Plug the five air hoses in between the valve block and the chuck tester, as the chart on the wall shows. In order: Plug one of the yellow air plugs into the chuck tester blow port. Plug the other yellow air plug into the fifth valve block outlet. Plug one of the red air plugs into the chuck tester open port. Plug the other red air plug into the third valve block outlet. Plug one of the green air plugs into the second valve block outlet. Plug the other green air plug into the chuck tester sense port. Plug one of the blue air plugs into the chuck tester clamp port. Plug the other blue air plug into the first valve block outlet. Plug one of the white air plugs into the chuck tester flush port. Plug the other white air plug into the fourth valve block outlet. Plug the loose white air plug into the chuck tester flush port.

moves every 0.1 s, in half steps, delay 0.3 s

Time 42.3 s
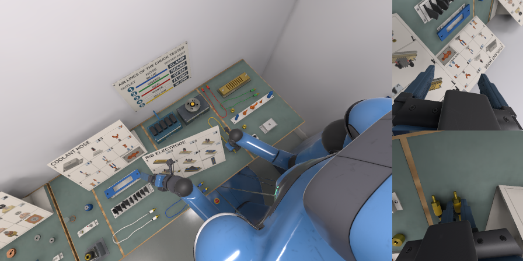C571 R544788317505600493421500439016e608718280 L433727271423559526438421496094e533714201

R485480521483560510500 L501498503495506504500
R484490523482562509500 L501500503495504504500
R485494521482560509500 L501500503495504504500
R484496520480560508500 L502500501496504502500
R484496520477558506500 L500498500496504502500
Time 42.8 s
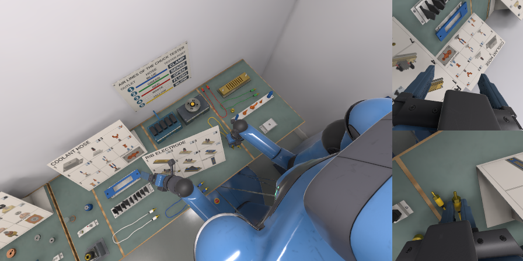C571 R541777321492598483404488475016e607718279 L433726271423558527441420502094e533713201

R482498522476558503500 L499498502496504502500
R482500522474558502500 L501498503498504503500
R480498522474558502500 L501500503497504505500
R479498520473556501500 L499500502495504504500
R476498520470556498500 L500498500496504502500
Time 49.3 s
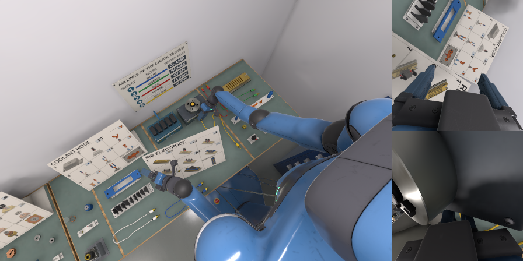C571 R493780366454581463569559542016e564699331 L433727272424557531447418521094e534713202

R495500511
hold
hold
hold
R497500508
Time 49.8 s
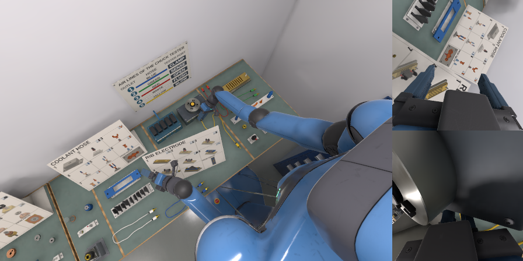C571 R493780366454581463569559542016e563698332 L433727272424557531447418521094e534713202

R502500504
R508500496
R512500489
R517500483
R516500480
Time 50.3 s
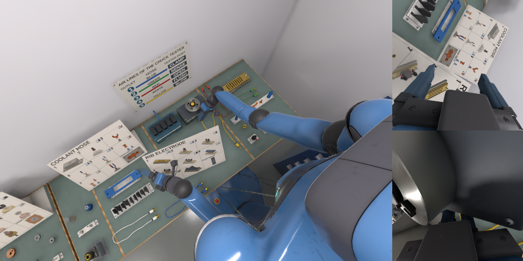C571 R493780366454581463569559542016e564699331 L432727272424557531447418521094e534713202

hold
R502498497
hold
hold
hold
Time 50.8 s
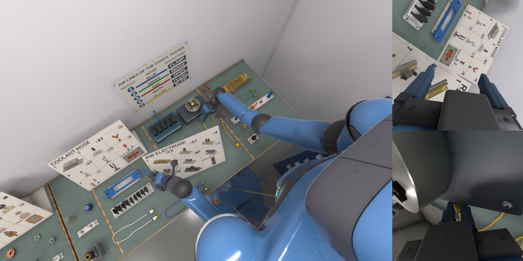C571 R496780363454581462569559543015e567703327 L433727272424557531447418521094e534713202

hold
R499498502500494500500
R497498505500490500500
R494498508
R494500508500498500500
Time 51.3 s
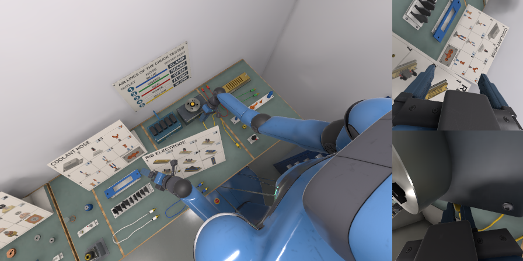C571 R496780364455581462569559543015e567703327 L432728272424557531447418521094e534713202

R493498510
R494498508
R497498505
hold
hold
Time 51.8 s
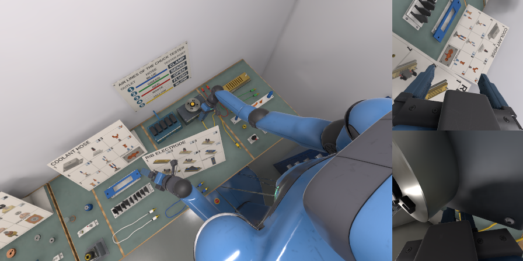C571 R494780366456581460567559546015e564698331 L432728272424557531447418521094e534713202

hold
R492500512
R487500518
R486500524
R483500527
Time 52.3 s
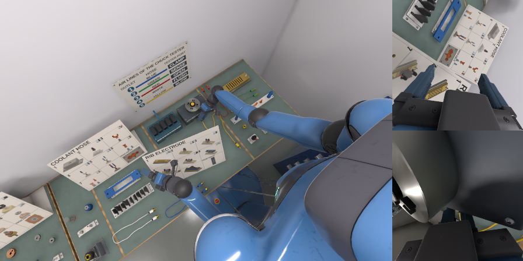C571 R494780366456581460567559545015e563698332 L433727272424557531447418521094e534713202

R485498529
hold
hold
R491514516498500499500 B500500500
hold
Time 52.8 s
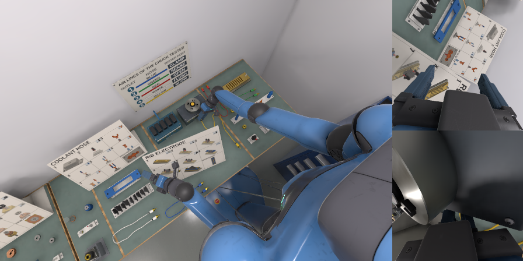C571 R493780366454581463569559543015e559691337 L434726270424557531447418521094e534713201

hold
hold
R493512514
L493506514
R494510513
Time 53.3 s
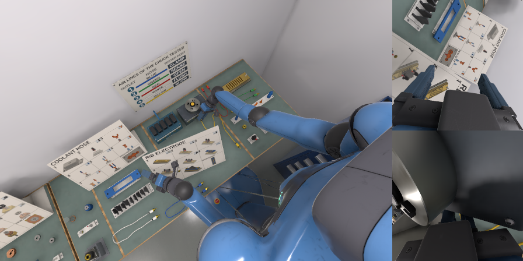C571 R493780366454581464569559542015e562695334 L434727271424557531447418521094e534713201

R495508511
R496508509
R497506508
R497504508
R498504506
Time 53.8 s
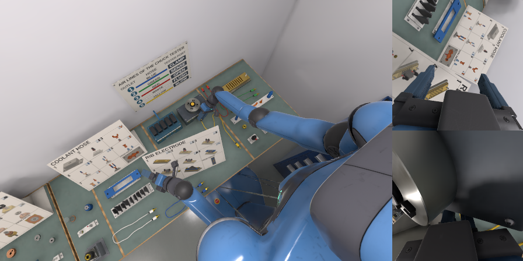C571 R493780366454581464569559542015e563697333 L433727271424557531447418521094e534713201

R499502504
R501500503
R500500500
R499500502
R498500503
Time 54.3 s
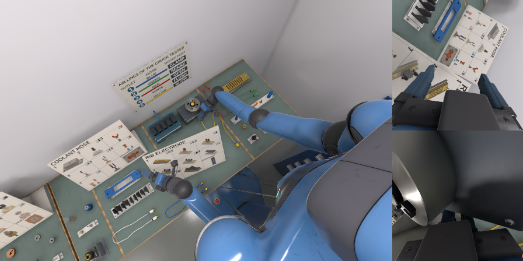C571 R493780366454581464569559542015e564698331 L433727272424557531447418521094e534713201

R497500508
R496500509
R495500511
hold
hold
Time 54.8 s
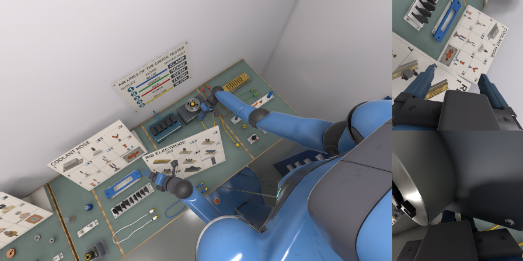C571 R493780366454581463570559541015e563698332 L433727272424557531447418521094e534713201

R500498507
R504498505
R509496497
R514496490
R516498484
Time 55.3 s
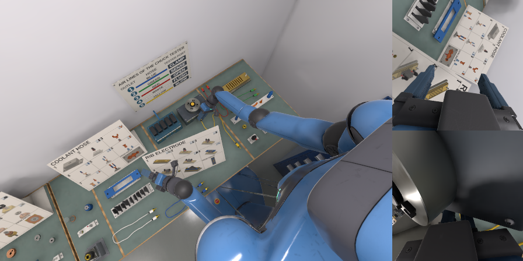C571 R493780366454581463570559541015e563698332 L433728272424557531447418521094e534713201

R516498484
R510498490
hold
hold
hold
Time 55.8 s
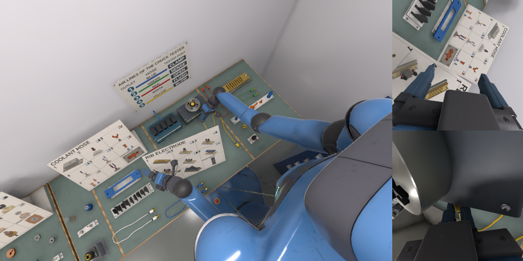C571 R496780364454581462569559542014e567702327 L433727272424557531447418521094e534713201

hold
hold
R502498497 B501500500
R506498492 B504500500
R509500487 B507500500
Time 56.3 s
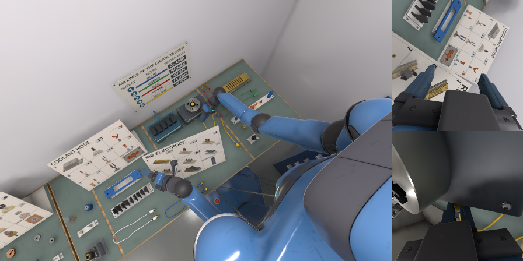C571 R496780364455581462569559542014e567702327 L433728272424557531447418521094e534713201

R508502488 B508500500
R506502492 B507500500
R505502493 B505501500
hold
hold
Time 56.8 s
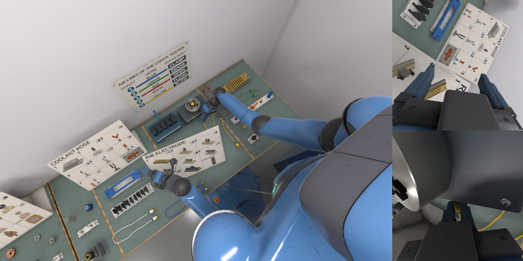C571 R496780364455581462569559542014e568705326 L431728275424557531447418521094e533713203

hold
hold
hold
hold
hold
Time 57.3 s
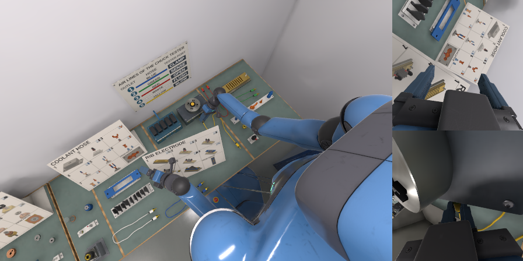C571 R496780363454581462569559542014e568706326 L430728275424557531447418521094e532713204

hold
hold
R499498502500494500500
R497498505502488501500
R493498510
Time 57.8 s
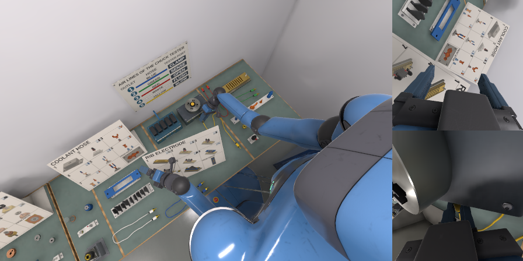C571 R496780364454581462569559542014e568706326 L430728275424557531447418521094e532713204

R493500510
R493500510
R494500508
hold
R497498505
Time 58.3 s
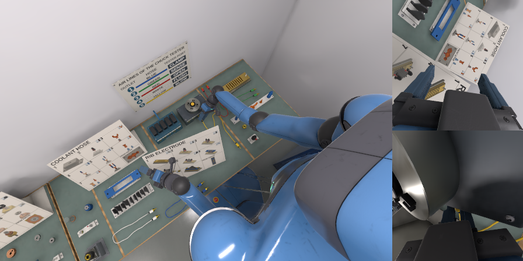C571 R494780366456581460566559546014e565703329 L430728275424557531447418521094e532713204

hold
hold
hold
R497498505
hold
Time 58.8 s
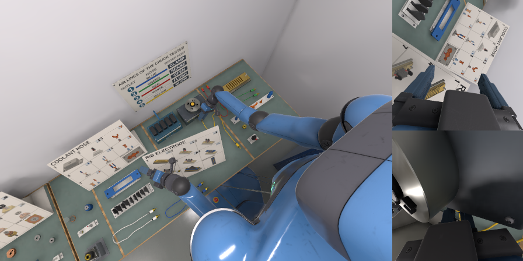C571 R494780366456581461567559545014e565702330 L430728275424557531447418521094e532713204

hold
R497500505
R497498505
R495496504
R497496505
R498498506500496500500
R498496506
hold
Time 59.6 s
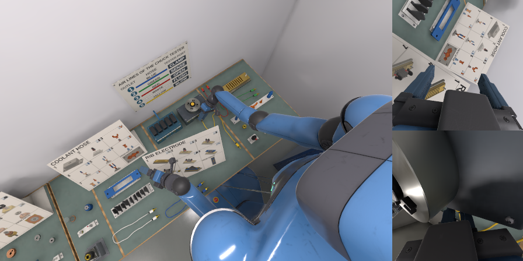C571 R494780366456581461567559545014e565702330 L431728275424557531447418521094e532713204

R500500507
hold
R498500506
R498502506
R497502505
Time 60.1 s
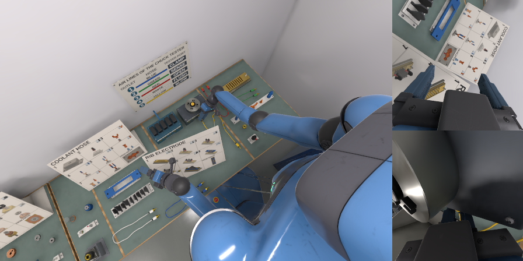C571 R494780366456581461567559546014e565702330 L430728275424557531447418521094e532713204

hold
R495502504
R496502502
R494502501
R494500501
R494498501
hold
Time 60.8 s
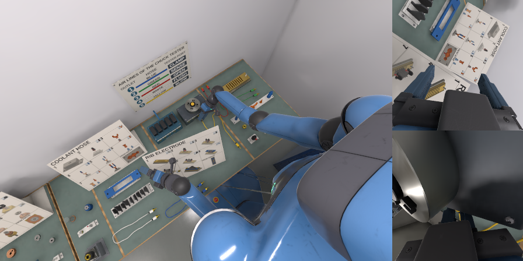C571 R494780366456581461567559546014e564702330 L431727275424557531447418521094e532713204

R494496501
R494494501
R496494502
R497494505
R497492505
R498492506
